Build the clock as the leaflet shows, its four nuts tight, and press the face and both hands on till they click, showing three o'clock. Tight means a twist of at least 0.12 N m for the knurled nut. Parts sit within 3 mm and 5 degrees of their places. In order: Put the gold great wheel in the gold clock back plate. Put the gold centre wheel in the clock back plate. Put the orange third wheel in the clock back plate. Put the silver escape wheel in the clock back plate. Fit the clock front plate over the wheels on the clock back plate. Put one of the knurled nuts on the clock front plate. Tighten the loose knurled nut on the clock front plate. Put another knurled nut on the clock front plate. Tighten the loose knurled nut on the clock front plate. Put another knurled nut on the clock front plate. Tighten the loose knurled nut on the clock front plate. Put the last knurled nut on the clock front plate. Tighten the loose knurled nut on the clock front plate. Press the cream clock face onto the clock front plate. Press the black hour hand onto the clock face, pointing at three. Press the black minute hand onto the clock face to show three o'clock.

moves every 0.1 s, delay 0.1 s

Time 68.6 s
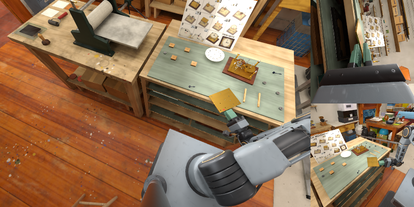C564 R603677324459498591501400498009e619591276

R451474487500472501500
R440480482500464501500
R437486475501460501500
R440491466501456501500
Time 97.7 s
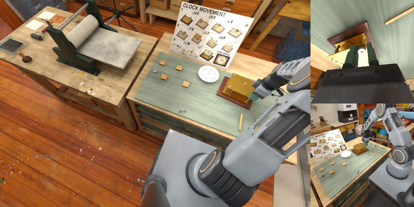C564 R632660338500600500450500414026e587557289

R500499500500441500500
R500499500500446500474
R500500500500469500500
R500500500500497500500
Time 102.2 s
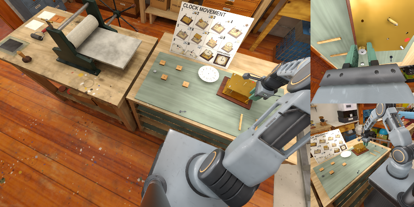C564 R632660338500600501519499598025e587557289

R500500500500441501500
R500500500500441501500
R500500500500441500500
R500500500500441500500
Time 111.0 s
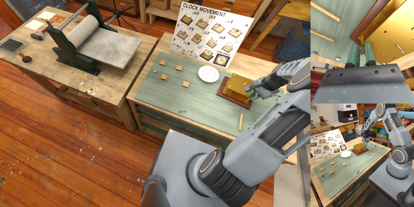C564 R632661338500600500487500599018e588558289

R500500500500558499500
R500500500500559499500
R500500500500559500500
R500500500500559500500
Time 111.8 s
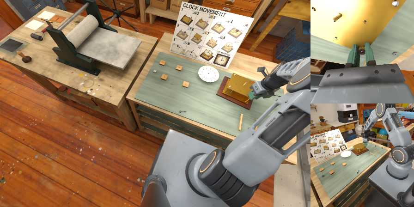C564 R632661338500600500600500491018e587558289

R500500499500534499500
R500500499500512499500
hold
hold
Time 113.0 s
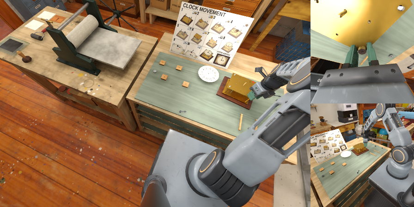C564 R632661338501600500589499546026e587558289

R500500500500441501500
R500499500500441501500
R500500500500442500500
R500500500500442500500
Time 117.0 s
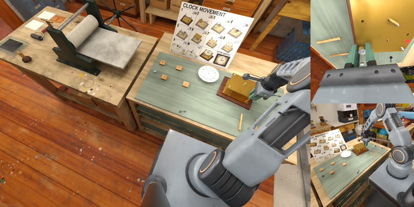C564 R632661338500600500558500581019e588558289

R500500500500557500500
R500500500500557500500
R500500500500557500500
R500500500500553499500
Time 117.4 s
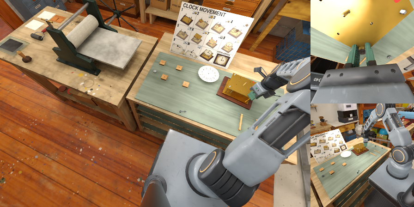C564 R632661338500600500600500509018e588558289

R500500500500534499500
hold
R500500500500503500500
hold
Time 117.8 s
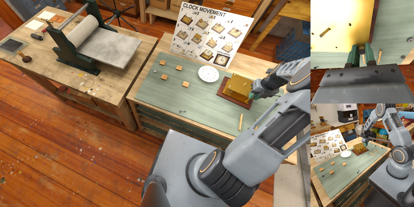C564 R632661338500600500595500470018e587558289

R500500500500500500514
R500500500500500500509
hold
hold
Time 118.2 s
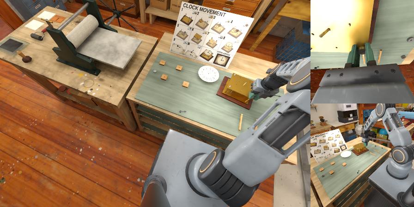C564 R632661338500600500595500469027e587558289

R500499500
R500491500500499500500
R502483499500496500507
R510483496500484500500
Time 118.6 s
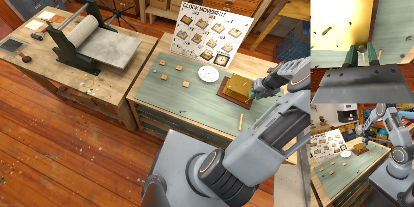C564 R632657338501600500596500472027e587556288

R518490493500470500500
R523499490500460500500
R525505488500455500500
R526509487500454500500
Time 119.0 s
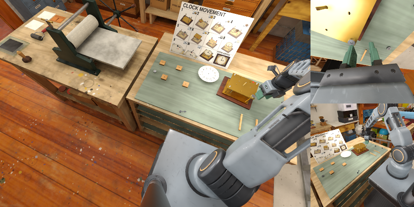C564 R642656334500600500596499527034e591557286

R526512486500454500500
R525513485500454500500
R525513485500453500500
R524514484500453500500
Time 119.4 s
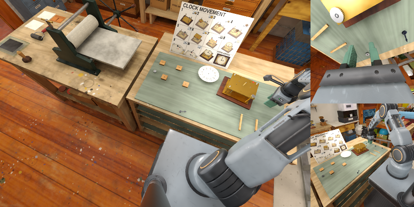C564 R653661327500600501555500583034e598563284

R524515482500454500500
R523516481500454500500
R522516481500454500500
R521516482500456499500
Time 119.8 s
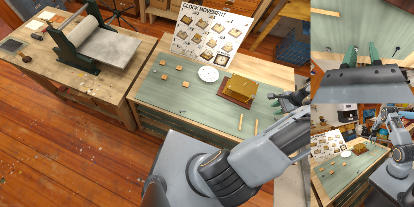C564 R663668319499600500488499599034e605569282

R518515482500460499500
R514512486500469500500
R509509490500479500500
R505505495500489500500
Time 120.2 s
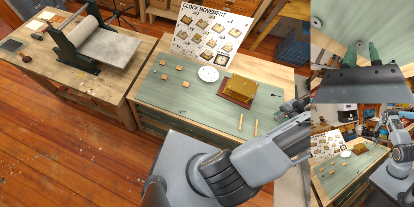C564 R669674313499600500443499582034e609574280

R501502498
hold
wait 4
R500500501
hold
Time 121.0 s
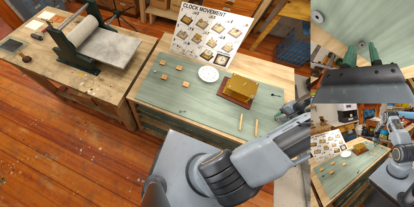C564 R670674312499600500441499581034e610574280

hold
hold
R500506500500499499500
R500512500
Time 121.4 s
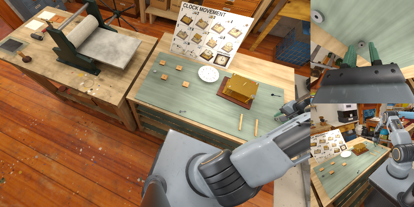C564 R670675313500600500440500580034e610575280

R500514499
R500511499
R500507500
R500502500
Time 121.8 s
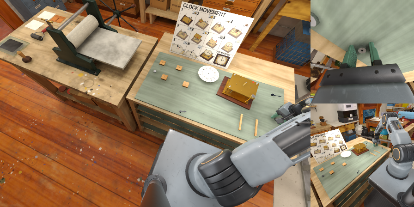C564 R670680312500600500440500580034e611577280

hold
R500499500500500500466
hold
R500500500
hold
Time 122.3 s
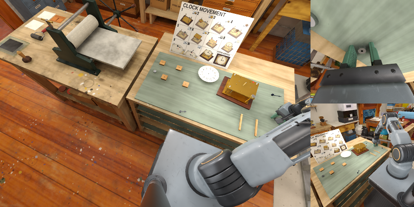C564 R670680312500600500440500580029e611577280

hold
hold
R500499500
R500493500
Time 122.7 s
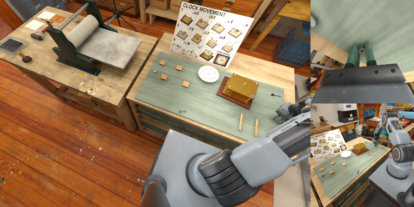C564 R670680312500600500440500580019e611577280

R500486500
R500484500
R500487500
R500492500
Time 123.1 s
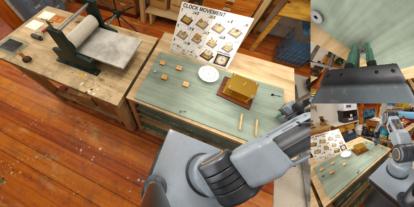C564 R670674312500600500440500580019e610574279

hold
hold
hold
R499495504500494500500
R497490509499485500500
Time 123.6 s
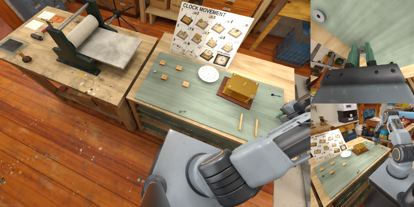C564 R670673313500600500437500578019e609573280

R495488514499474500500
R494488519500465500500
R492489524500458500500
R490489526500454500500
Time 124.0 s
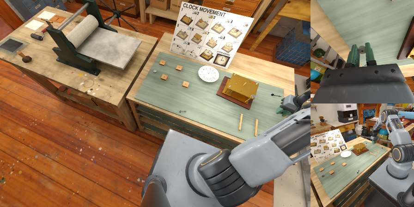C564 R667667321500600500407501537019e606572283

R489490526500452500500
R489490526500451500500
R488491526500451500500
R487491526500451501500
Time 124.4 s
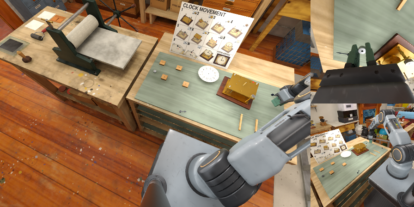C564 R662663333501600500407501465019e603571288

R486491525500451501500
R486492525500451500500
R485492525501451500500
R484491525501451500500
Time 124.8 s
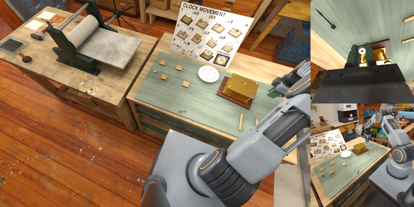C564 R656659344500600500456500410019e599572292

R483491524500451500500
R483492524500451500500
R483493522500454501500
R485493519500460501500
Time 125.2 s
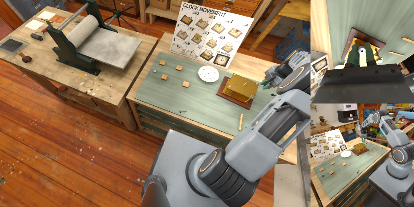C564 R648656355500600500528500404019e595573297

R488495514500469500500
R491498510500478500500
R496499505500488500500
hold
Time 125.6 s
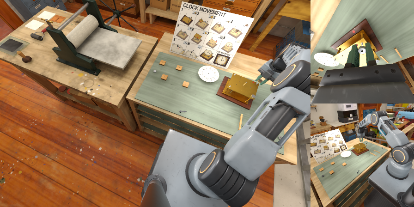C564 R644654359500600500559500419019e593573299

hold
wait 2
R500508499
R499514498
R500514498
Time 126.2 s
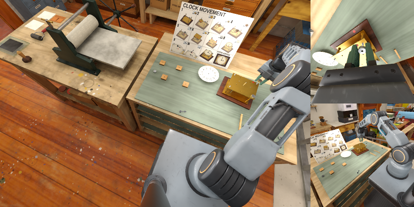C564 R644657359500600500560500420019e594574299

R500510499500504500500
R500506500500524500500
R499502500500547500500
R499502499500557500500
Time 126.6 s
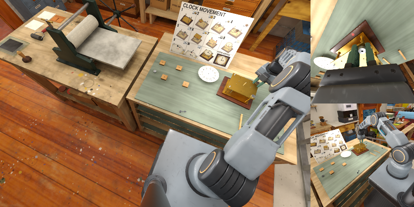C564 R644660359500600500538500407019e594575300

R499502499500559500500
R499502499500559500500
R499502499500559500500
R499502499500559500500
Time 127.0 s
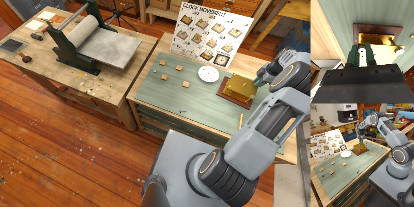C564 R644660359500600501452501413019e594575299

R499502499500559501500
R498502498500560501500
R498502498500560500500
R498502498499559500500
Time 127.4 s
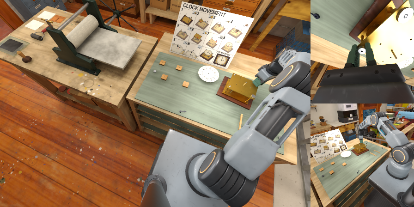C564 R644660359501600501401501484019e594574299

R498502499499559501500
R498502499500559501500
R498502499500559501500
R497502499500559501500
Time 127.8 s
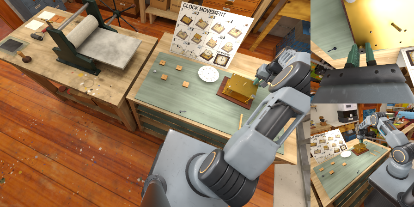C564 R644660359501600500425500567019e594575300

R497502499500560501500
R497502499500560501500
R498502500500559501500
R498502500500559501500
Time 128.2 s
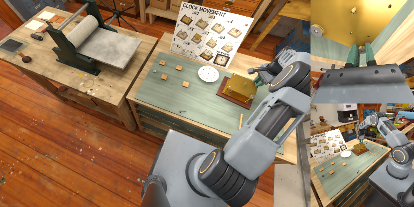C564 R644660359501600500495500600019e594575300

R498502500500559500500
R498502500500559500500
R498502500500559501500
R498503500500559500500
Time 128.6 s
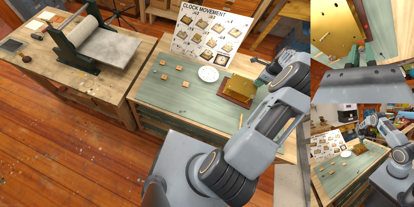C564 R644660359500600500582500558019e594575300

R499503500500559500500
R499503500500559500500
R499503500500555500500
R499503500500535500500
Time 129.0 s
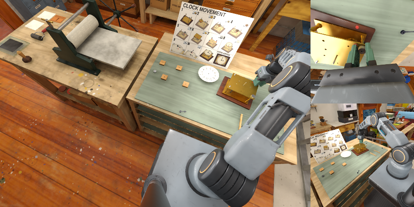C564 R644660359500600500596500473019e594575300

hold
R499502500500502500500
hold
R499503500500500500514
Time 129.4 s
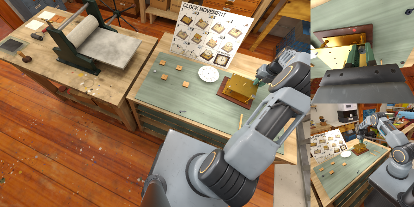C564 R644660359500600500589500454019e594575300

R499503500500497500507
R499503500500491500500
R499502501500472500500
R500499501500452500500
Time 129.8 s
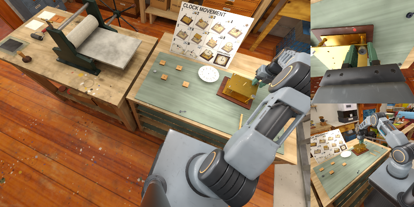C564 R644661359500600500596500473028e594575300

R500499500500443500500
R500500500500441501500
R500500500500441501500
R500500500500441500500
